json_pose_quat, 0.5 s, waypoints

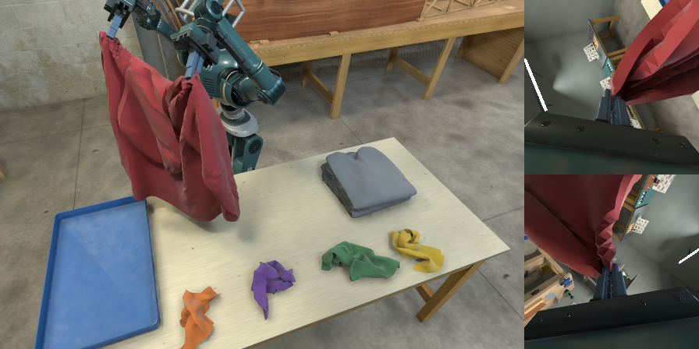R 492 183 1567, 68 57 -47, -21 76 62, 4. L 406 543 1557, 64 63 -44, -61 7 -79, 4. Base. Camera 702 1246 1938, -42 -58 -70, -81 59 0
{"right": {"position": [0.492, 0.183, 1.567], "rotation": [0.382, 0.035, 0.856, 0.346], "gripper": 0.004}, "left": {"position": [0.406, 0.543, 1.557], "rotation": [0.523, -0.678, 0.509, -0.082], "gripper": 0.004}, "base": [0.000, 0.000, 0.000]}

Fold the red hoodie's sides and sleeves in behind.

{"right": {"position": [0.488, 0.173, 1.571], "rotation": [0.386, 0.089, 0.851, 0.345], "gripper": 0.000}, "left": {"position": [0.472, 0.562, 1.559], "rotation": [0.540, -0.621, 0.564, -0.066], "gripper": 0.001}, "base": [0.000, 0.000, -0.001]}
